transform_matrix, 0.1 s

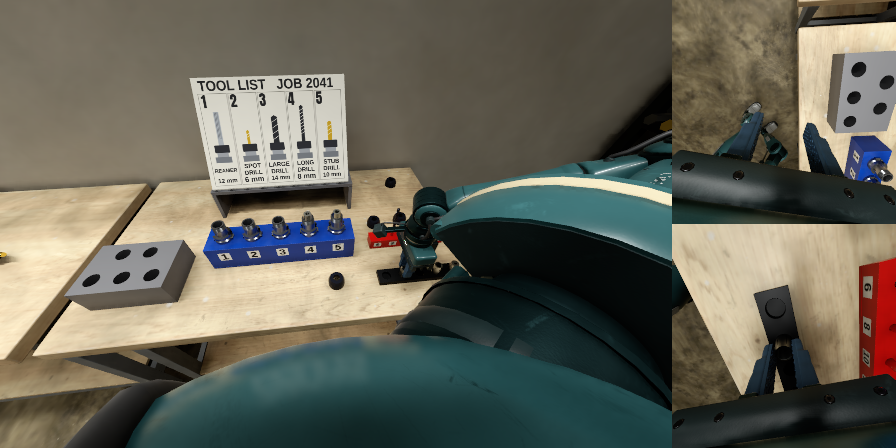R 221 -395 842, 0 0 -100, 83 -56 0, 21. L 493 266 1052, 0 0 -100, 64 -77 0, 50. Base. Head -40 46. Camera 91 -52 1333, 53 -45 -72, -64 -76 0
right matrix: 0.561 0.828 -0.001 0.221 0.828 -0.561 0.000 -0.395 0.000 -0.001 -1.000 0.842; gripper: 0.021
left matrix: 0.766 0.643 0.001 0.493 0.643 -0.766 0.001 0.266 0.002 -0.001 -1.000 1.052; gripper: 0.050
base: 0.000 0.000 0.000
head: -0.700 0.798

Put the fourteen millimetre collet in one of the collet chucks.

right matrix: 0.561 0.828 -0.001 0.221 0.828 -0.561 0.002 -0.396 0.001 -0.002 -1.000 0.855; gripper: 0.000
left matrix: 0.766 0.643 0.003 0.493 0.643 -0.766 0.001 0.266 0.003 0.001 -1.000 1.052
head: -0.699 0.798
